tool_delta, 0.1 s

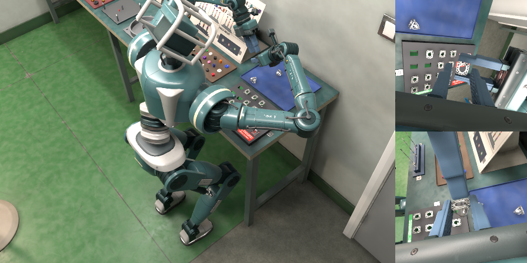R 172 1142 1282, -46 67 59, 79 1 61, 28. L 161 1114 1306, 35 82 -45, 50 -57 -65, 30. Base. Camera 1343, -5 78 62, 100 7 0

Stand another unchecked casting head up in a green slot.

R500500500500500500495 L498503504500499501500 B500500500
